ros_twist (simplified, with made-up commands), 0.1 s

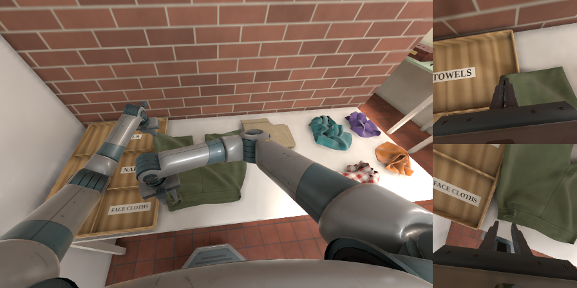R 386 159 912, 0 0 -100, 26 -97 0, 36. L 806 288 880, 37 0 -93, 0 -100 0, 4. Base. Head -7 51. Camera 133 -7 1566, 63 -7 -78, -11 -99 0

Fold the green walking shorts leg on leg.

right_twist: {linear: {x: 0.003, y: 0.024, z: -0.040}, angular: {x: 0.00, y: 0.00, z: 0.00}}
right_gripper: {position: 0.036}
left_twist: {linear: {x: 0.000, y: 0.000, z: 0.000}, angular: {x: 0.00, y: 0.00, z: 0.00}}
left_gripper: {position: 0.000}
cmd_vel: {linear: {x: 0.000, y: 0.000}, angular: {z: 0.00}}
head: {pan: 0.00, tilt: 0.00}
